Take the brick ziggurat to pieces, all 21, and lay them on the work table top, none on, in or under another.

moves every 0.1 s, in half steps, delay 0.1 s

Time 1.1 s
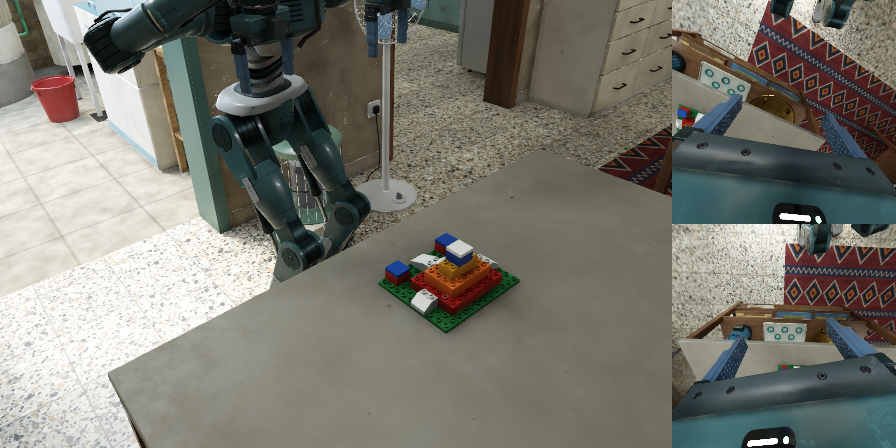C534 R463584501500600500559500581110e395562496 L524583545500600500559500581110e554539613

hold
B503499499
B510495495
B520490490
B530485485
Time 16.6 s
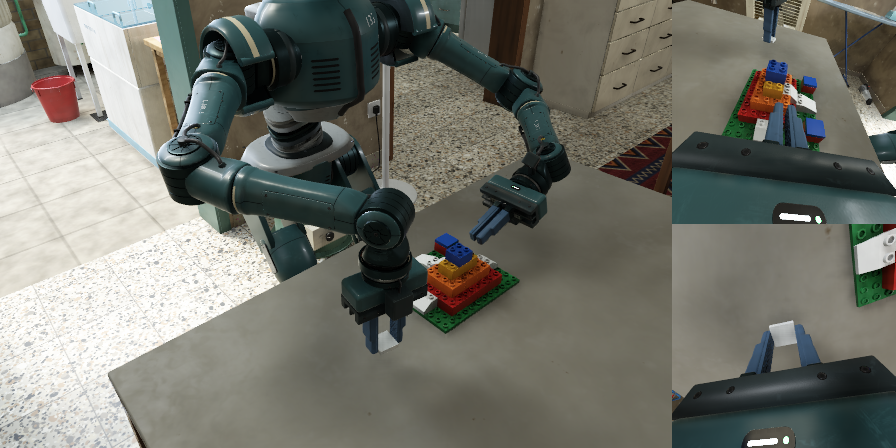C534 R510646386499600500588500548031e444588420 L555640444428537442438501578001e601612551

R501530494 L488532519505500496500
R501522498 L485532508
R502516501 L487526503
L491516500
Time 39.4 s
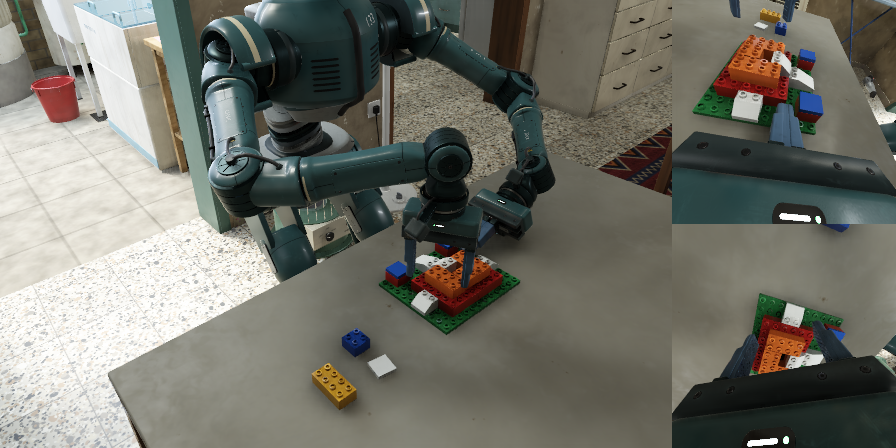C534 R535638416500600499408501540077e460595423 L552651448429541443438501578000e600615553

R553496554500538500500
R552496551500538500500
R549498545501538498500
R544504541501536498500
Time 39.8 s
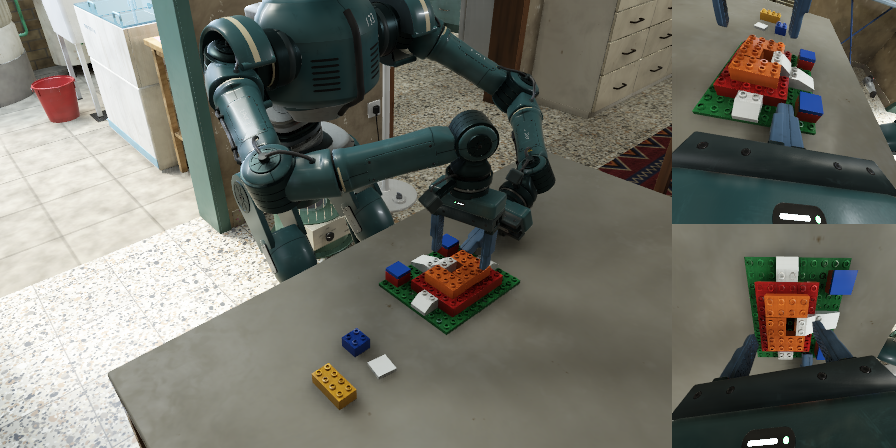C534 R546636428500600499423501564077e472596427 L552651448429541443438501578000e600615553

R529522526502528501500
R516536513502520501500
R505538503500510500500
R503534499500504500500
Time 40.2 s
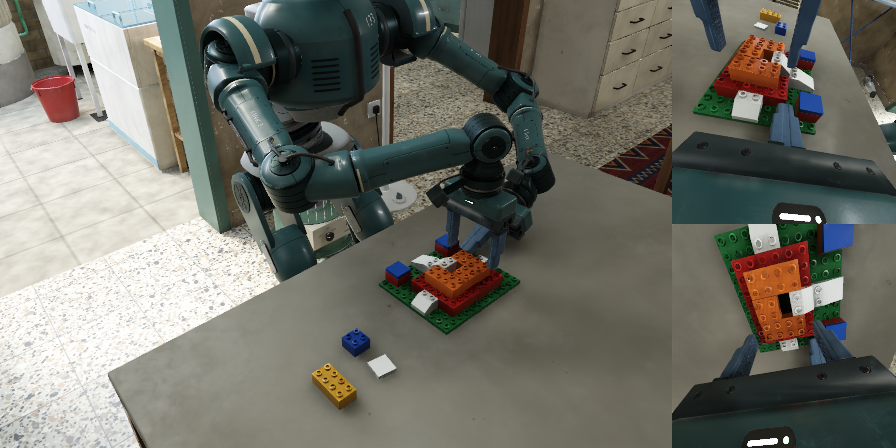C534 R552641433500600500437500578077e478599430 L552651448429541443438501578000e600615553

R503530499
R501526498
hold
hold
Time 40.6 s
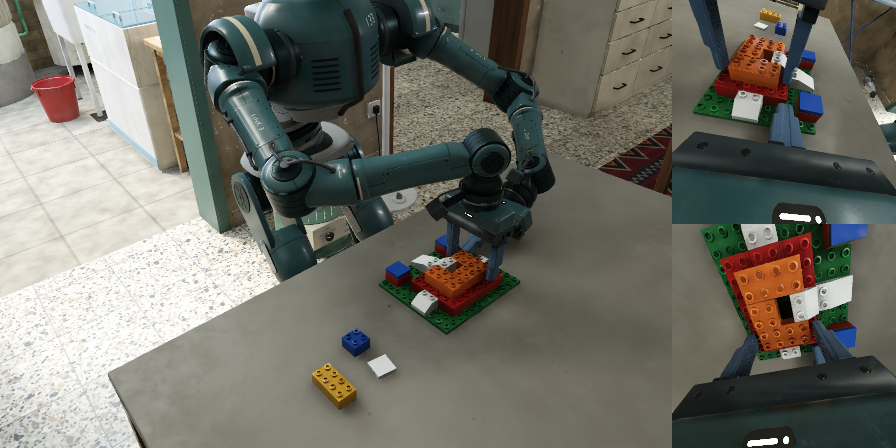C534 R552647433500600499438500578077e478602431 L552651448429541443438501578000e600615553

R500502500
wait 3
R501500498500500500492
R501498498500500500460
R501498498500500500460
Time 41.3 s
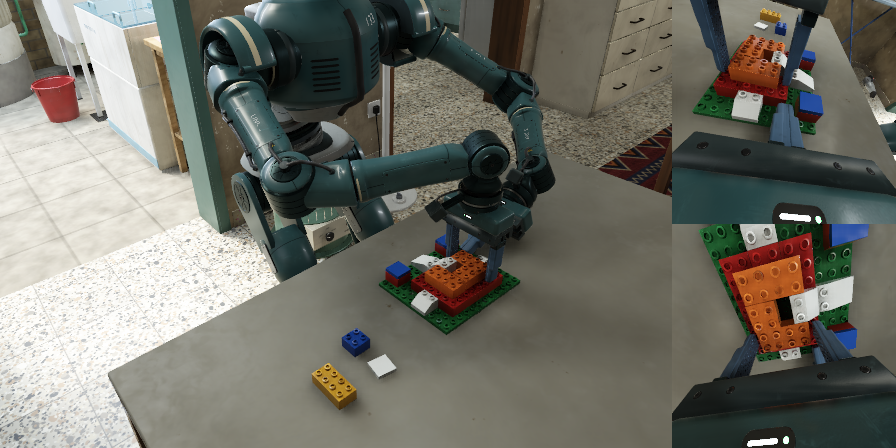C534 R552647433500600499438500578072e477602431 L552651448429541443438501578000e600615553

R501500498500500500460
R501500498500500500490
R501500498500500500490
R501500498500500500490
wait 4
R501498498501500503500
R501498498504500506500
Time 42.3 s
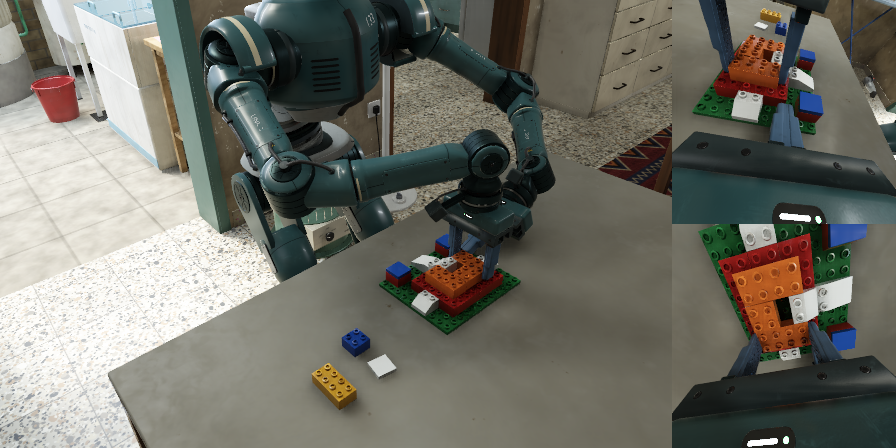C534 R552647433500600500437500578063e477602431 L553651448429541443437501578000e600615553

R501496498506500510500
R503494499507500513500
R504492497505500516500
R504492497503500515500
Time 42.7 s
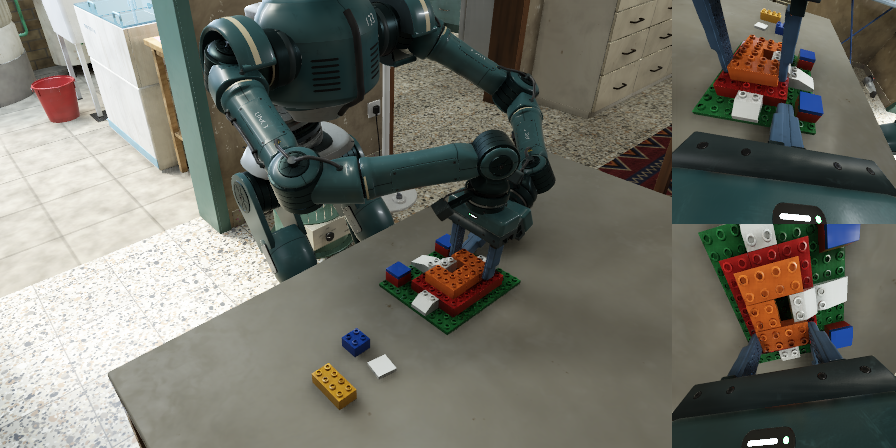C534 R552646433492600504438492578063e481601432 L553651448429541443437501578000e600615553

R504492497500500513500
R504490497501500512500e523474507
R503490499500500509500
R500492500501500507500e513478502
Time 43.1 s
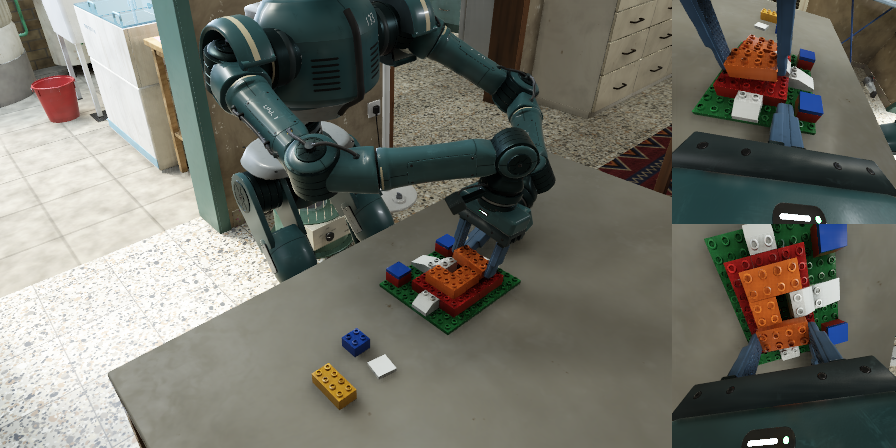C534 R552644432482598505439485578063e487596434 L553651448429541443437501578000e600615553

R499494502
R501492498
R500496500e500490496
hold
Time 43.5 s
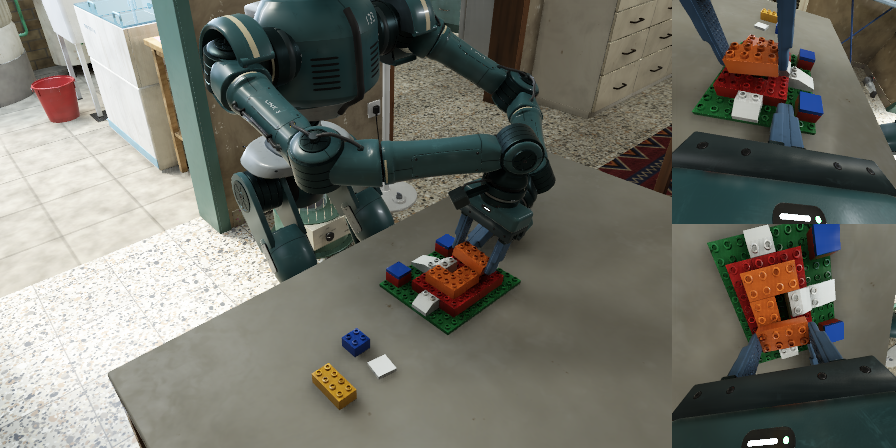C534 R552642433480598505439483578063e489593435 L553651448429541443437501578000e599614553

hold
hold
R491478491e488478487
R475460483498500499500e472456472
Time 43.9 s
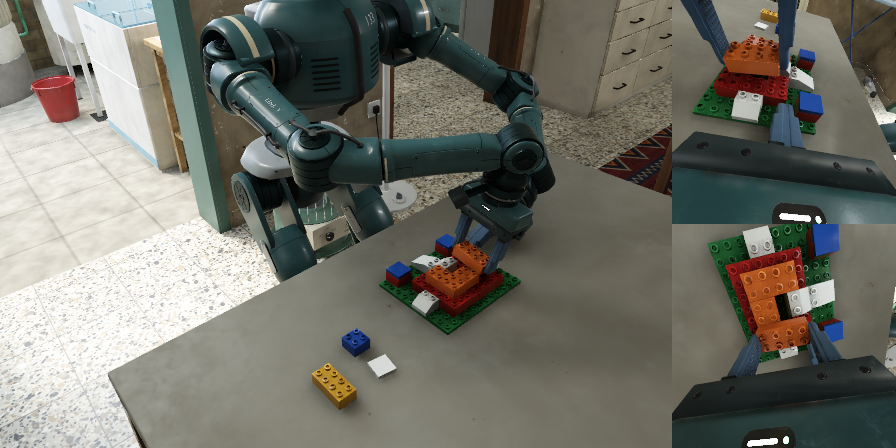C534 R552642433480598505439483578063e488592434 L553651448429541443437501578000e600615553

R448470466496502498500e440462458
R427494458500500496500
R417506451500500496500
R415506452498500495500
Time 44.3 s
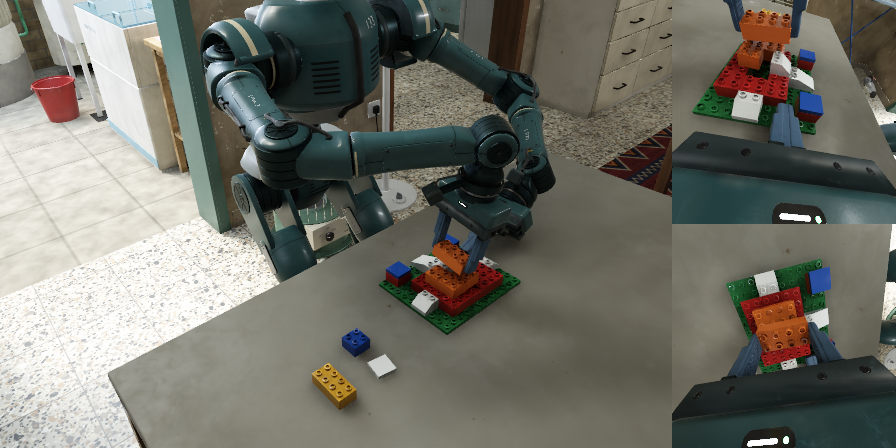C534 R540637425483598504439486578063e477586426 L552651448429541443438501578000e600615553

R415506452498500495500
R413504451498500495500
R412506453498500495500
R411508454498500495500
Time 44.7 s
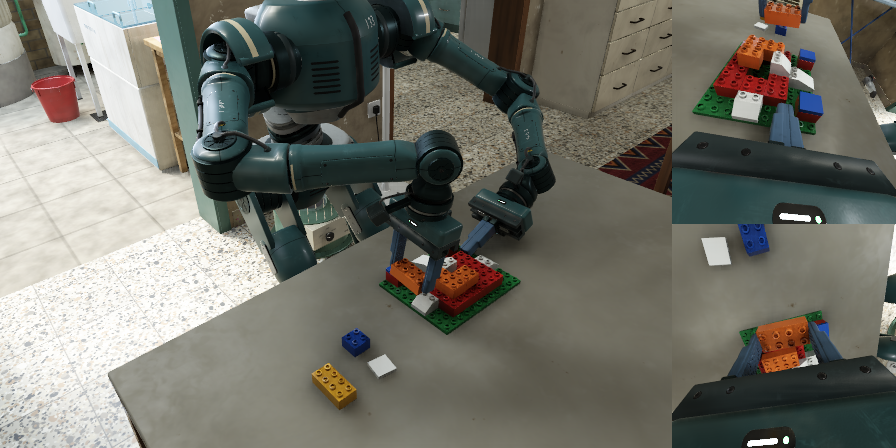C534 R521638415488599502438491578063e456587420 L552651448429541443438501578000e600615553

R413510455498500495500
R415510454498500495500
R417510455496500494500
R415508454e418488516
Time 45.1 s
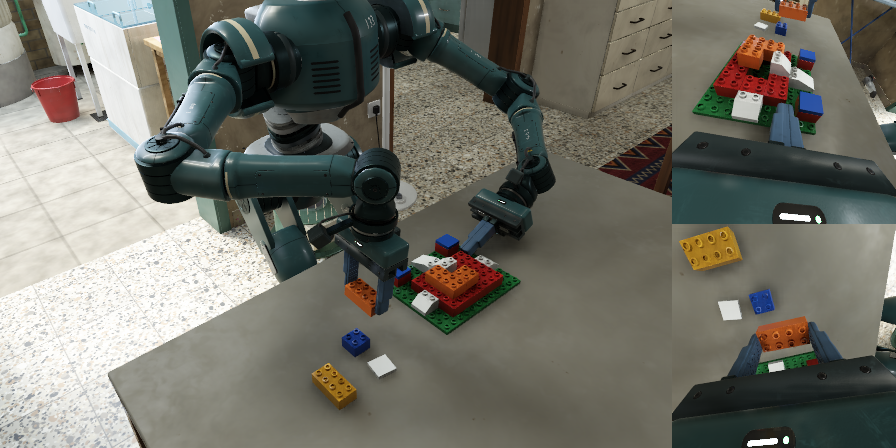C534 R502640405492600500438495578063e436587421 L552651448429541443438501578000e600615553

R415506454497500496500
R419508456498500495500
R427520463498500495500
R439536471497500496500
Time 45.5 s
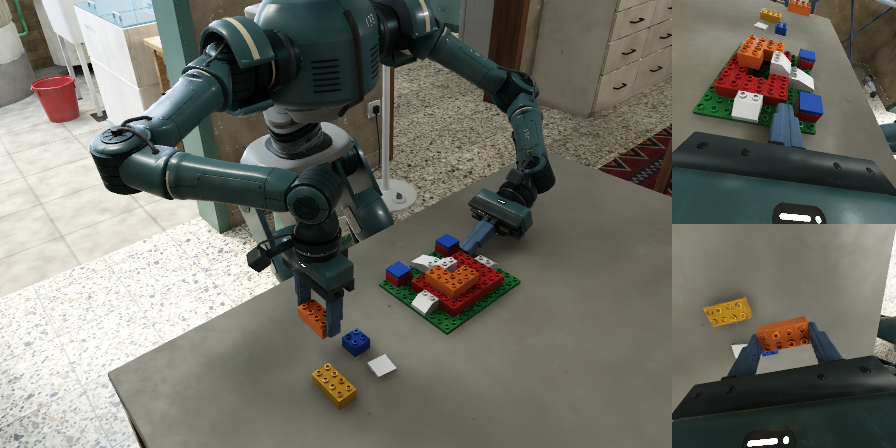C534 R484642396496600499438499578063e419585425 L552651448429541443438501578000e600615553

R465550484
R489552495
R500540500
R500524500
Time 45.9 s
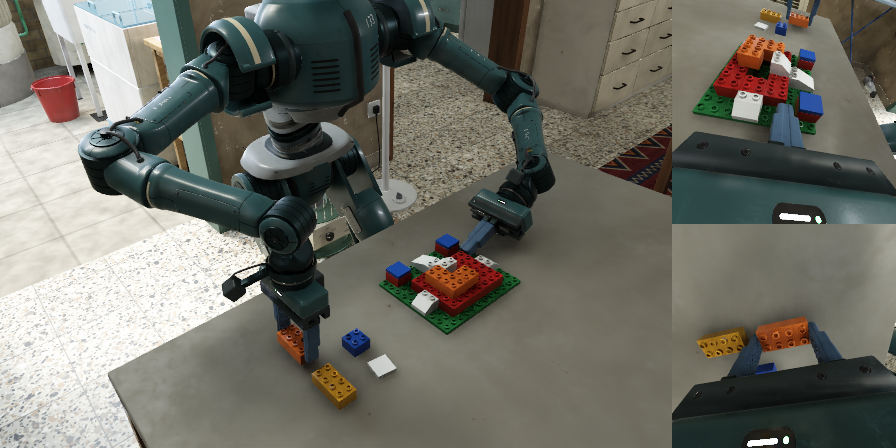C534 R478652393497600498438500578063e413586427 L552651448429541443437501578000e600615553

R501510498
hold
hold
R501504498500500500514
hold
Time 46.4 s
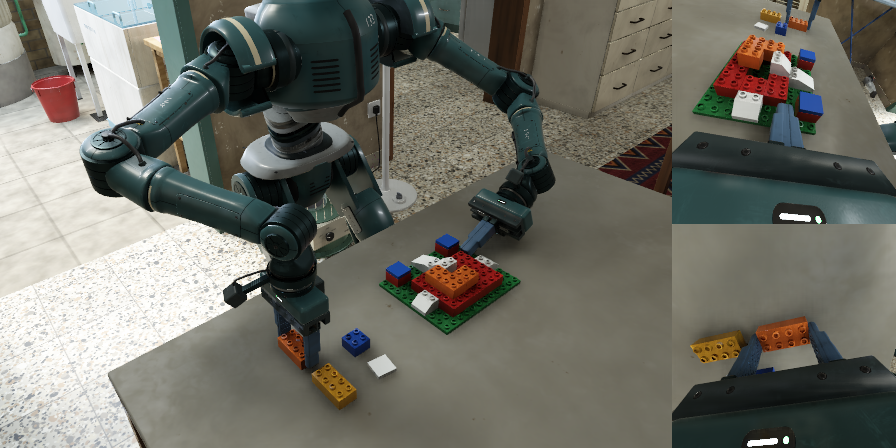C534 R478653393497600498438500578063e413587427 L552651448429541443437501578000e600615553

hold
R500500500
hold
hold
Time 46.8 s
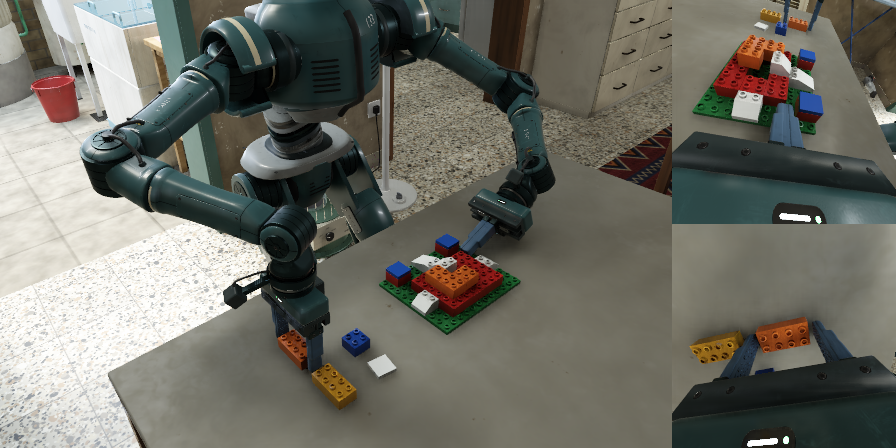C534 R478654393498600498438500578077e413587427 L552651448429541443437501578000e600615553

hold
R503472499
R504444500500500500464
R516438508
R533450519
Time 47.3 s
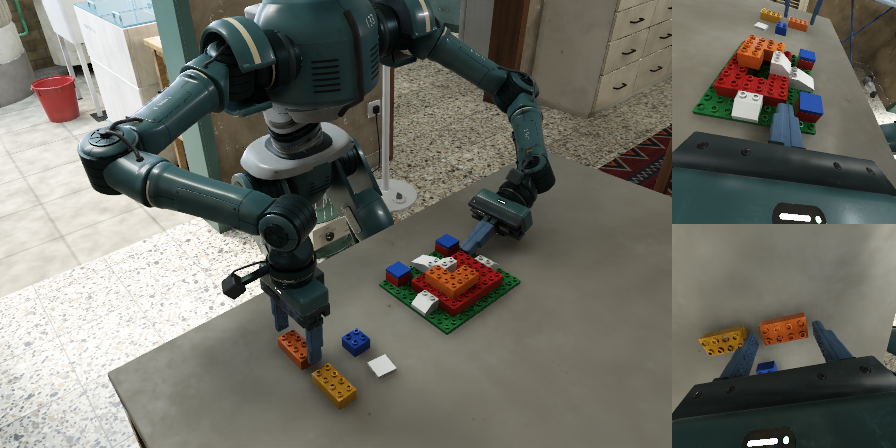C534 R478648393498600497438501578077e413586427 L552651448429541443437501578000e600615553

R559470535
R579488547
R590494553
R591494551
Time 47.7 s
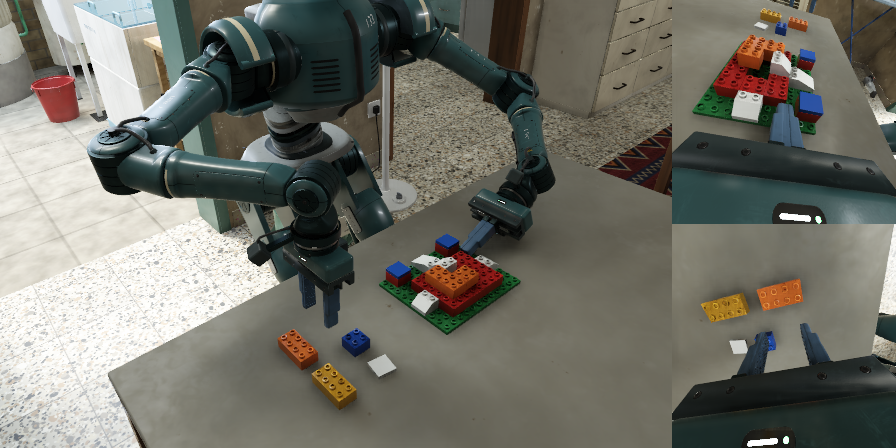C534 R489640400498600498438501578041e419586424 L552651448429541443437501578000e600615553

R592494549
R588494547
R588496547
R585500548
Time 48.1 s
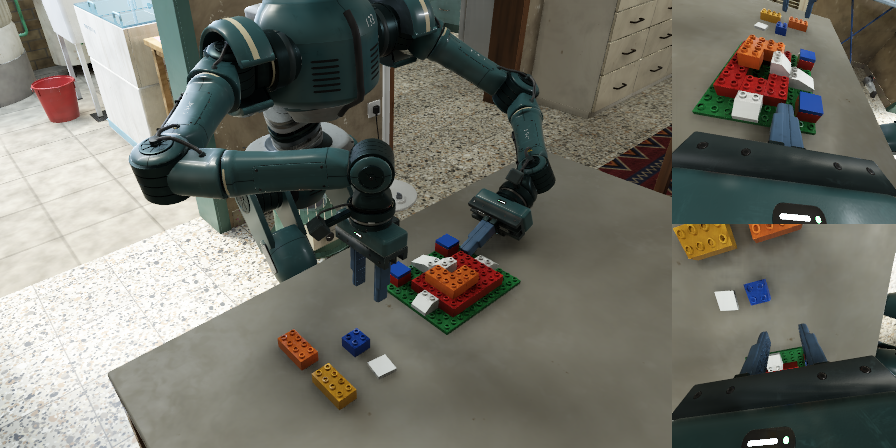C534 R509639411497600498438500578041e436588421 L552651448429541443437501578000e600615553

R584502547
R585502546
R586498542
R589496541
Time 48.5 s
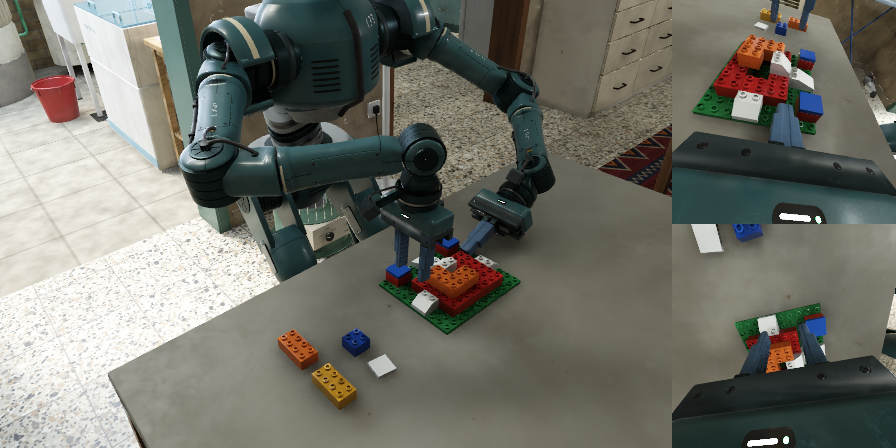C534 R527639422497600498438500578041e454589421 L552651448429541443437501578000e600615553

R590494544
R591494546
R591498546
R587504545
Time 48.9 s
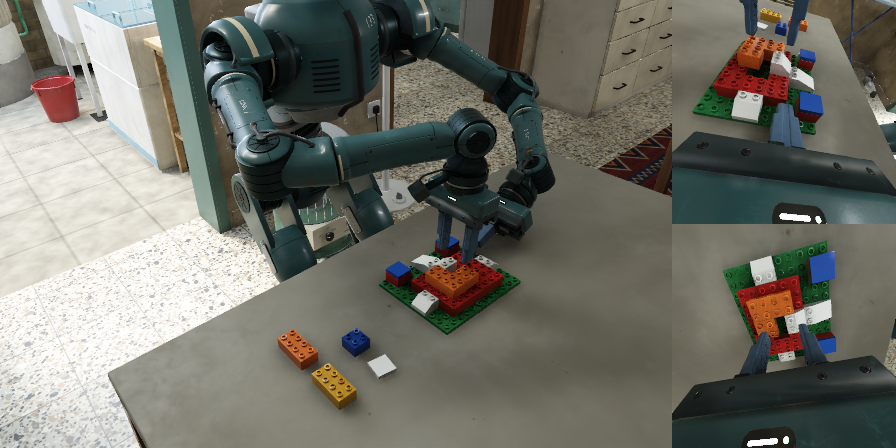C534 R546637431497600498438500578041e473589425 L552651448429541443437501578000e600615553

R562516532
R537528516
R516538508
R506540505
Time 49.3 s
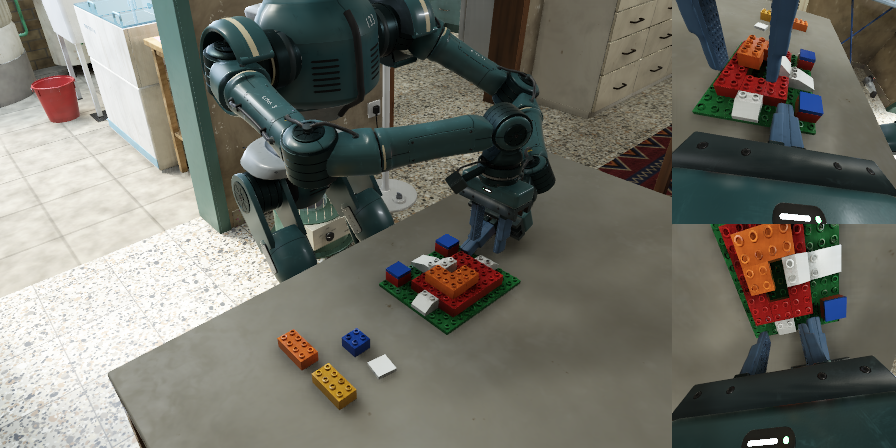C534 R560640439497600498438500578041e487590432 L552651448429541443437501578000e600615553

R502526501
hold
hold
hold
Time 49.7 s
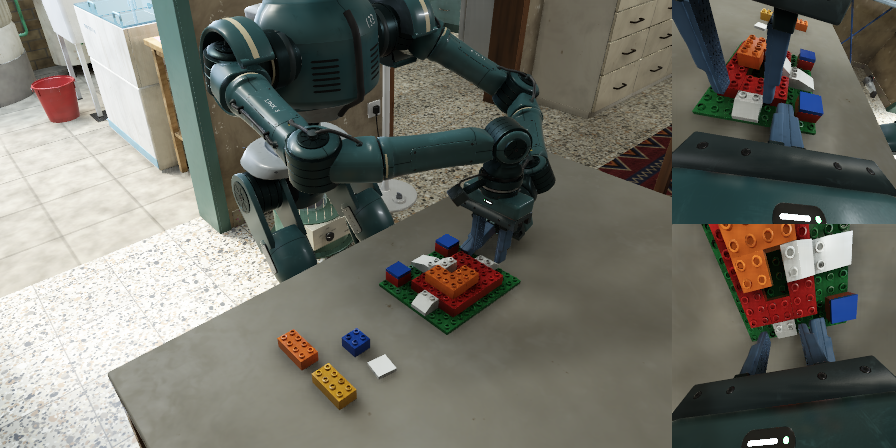C534 R560645439498600498438500578041e487592433 L552651448429541443437501578000e600615553

R500508500
R500516500
R500520500
R503518499
R503518499
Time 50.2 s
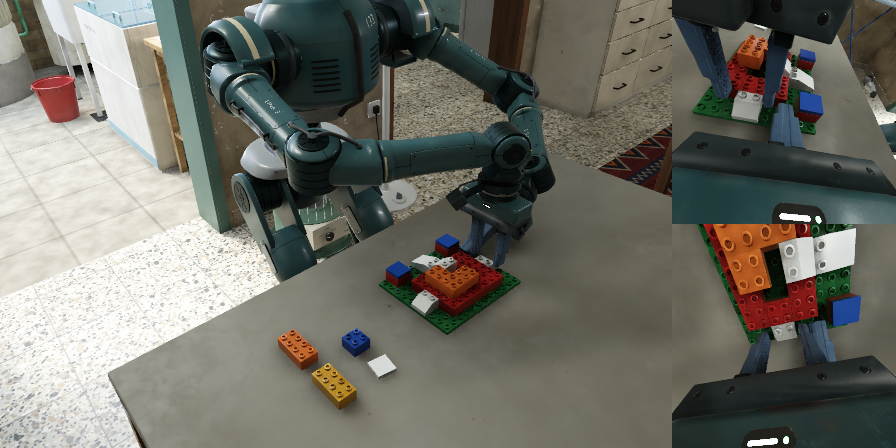C534 R560648440498600498438500578041e487593433 L552651448429541443437501578000e600615553

R503518499
R503512499
hold
R500502500
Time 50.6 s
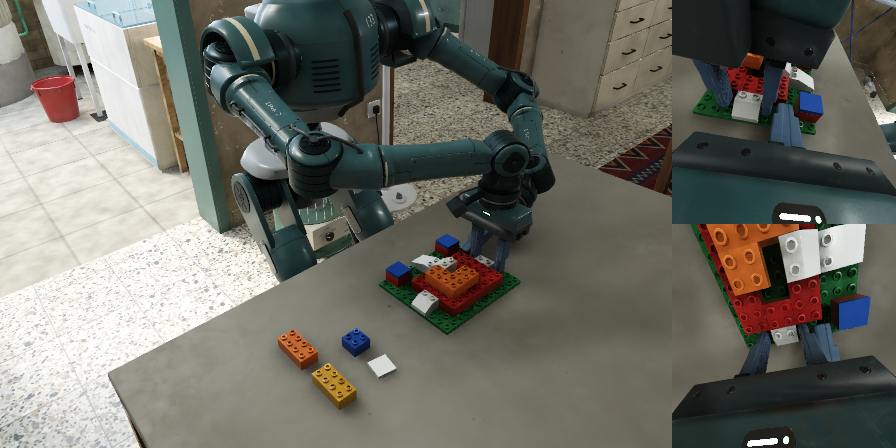C534 R561651439498600498438500578041e487595434 L552651448429541443437501578000e600615553

hold
R500502500500500500496
R500502500
R499502502
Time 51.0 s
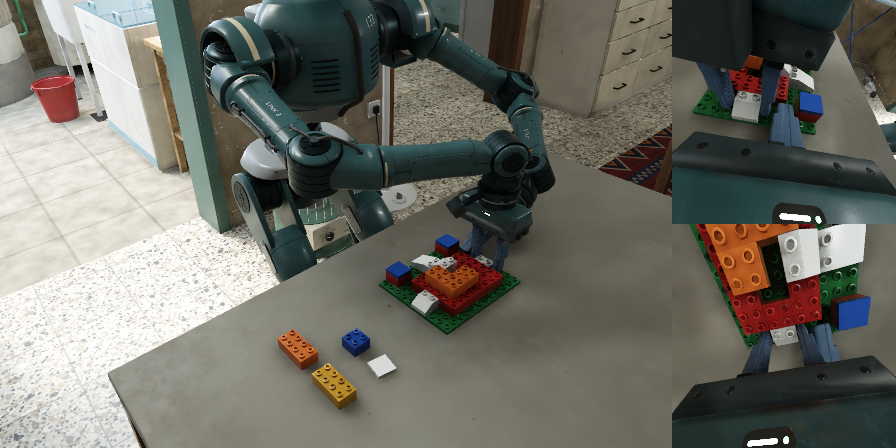C534 R561651440498600498438501578037e487595434 L552651448429541443437501578000e600615553

R499502502
hold
hold
R501502498500500500464
hold
